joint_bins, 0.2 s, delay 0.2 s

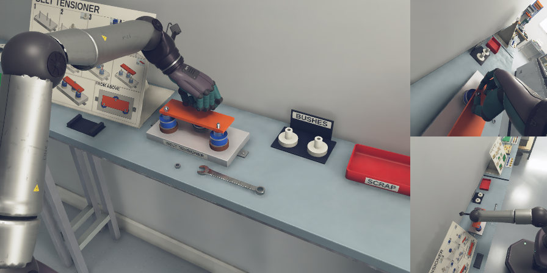R joints -16 43 -9 66 -32 72 97, 662 3 958, 1 1 -100, 22 -98 0, 9, tips 18 30 107, 18 64 108, 7 43 74, -10 40 66, -21 39 59. Torso joints 606. Base. Camera -100 -523 1641, 64 43 -64, 52 -85 -6

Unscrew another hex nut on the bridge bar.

128 128 128 128 128 128 129 24 128 128 128 128 128 128 128 128 128 128 128 128 128 128 128 128 128 128 128
